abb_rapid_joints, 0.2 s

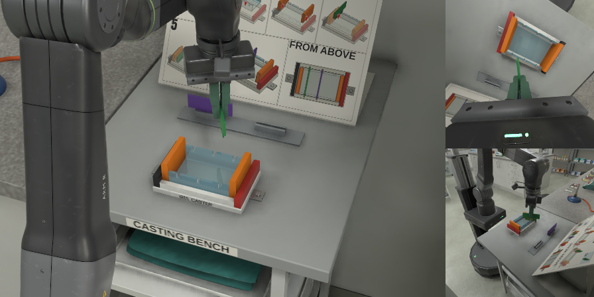R joints 2 29 78 0 73 -24, 552 -85 116, 0 0 -100, -38 93 0, 3. Torso joints 401. Camera -337 -301 815, 74 18 -65, 22 -98 -1
MoveAbsJ [2.2,28.9,78.1,-0.3,72.9,-24.2], vmax, fine, tool0;
g_MoveTo 3.1;
Set_torso [401.5];

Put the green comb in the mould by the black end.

MoveAbsJ [1.0,26.8,81.0,0.2,72.0,-14.2], vmax, fine, tool0;
g_MoveTo 3.5;
